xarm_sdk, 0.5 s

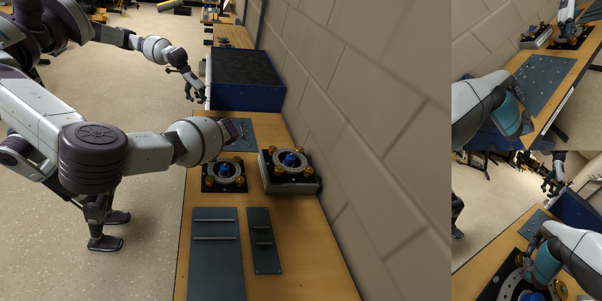R 691 -99 851, 0 -3 -100, -16 99 -3, 0, tips 24 44 133, 28 71 135, 8 56 79. L 603 293 904, 0 0 -100, -91 42 0, 9, tips 24 -37 133, 27 -79 135, 8 -54 93. Base. Camera 656 -835 1554, 10 74 -66, 99 -6 8
right.set_servo_cartesian([691.2, -99.3, 851.4, -178.5, -0.3, -171.0])
right.set_gripper_position(0)
right.move_thumb(24.4, 43.8, 133.1)
right.move_index(27.6, 70.9, 135.5)
right.move_middle(8.5, 55.6, 79.1)
left.set_servo_cartesian([603.2, 292.9, 904.4, -179.8, -0.1, -115.0])
left.set_gripper_position(64)
left.move_thumb(24.2, -37.3, 133.0)
left.move_index(26.6, -79.2, 135.2)
left.move_middle(8.2, -54.3, 93.1)
base.move(0.0, 0.0, 0.0)

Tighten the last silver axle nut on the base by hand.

right.set_servo_cartesian([691.8, -102.1, 850.6, -179.6, 0.4, -204.6])
right.move_thumb(25.0, 51.9, 129.8)
right.move_index(29.0, 63.3, 131.5)
right.move_middle(8.4, 55.7, 78.6)
left.set_servo_cartesian([603.9, 293.6, 904.0, -179.9, -0.1, -115.0])
left.move_thumb(24.3, -36.6, 133.3)
left.move_index(26.6, -79.0, 135.2)
left.move_middle(8.0, -54.4, 93.0)
base.move(0.1, 0.0, 0.0)
